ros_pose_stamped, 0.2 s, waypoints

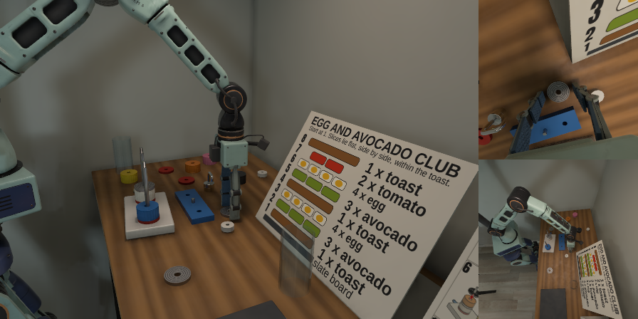R 488 -270 23, -1 0 -100, -49 -87 0, 68. Base. Camera -108 -864 452, 68 65 -34, 69 -73 1
pose: {position: {x: 0.4878, y: -0.2701, z: 0.0232}, orientation: {x: -0.968, y: 0.251, z: 0.006, w: 0.001}}
gripper: {position: 0.0682}
base: {forward: 0.0000, left: 0.0000, turn_left: 0.000}

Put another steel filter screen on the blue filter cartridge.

pose: {position: {x: 0.4877, y: -0.2700, z: 0.0233}, orientation: {x: -0.968, y: 0.251, z: 0.006, w: 0.001}}
gripper: {position: 0.0390}
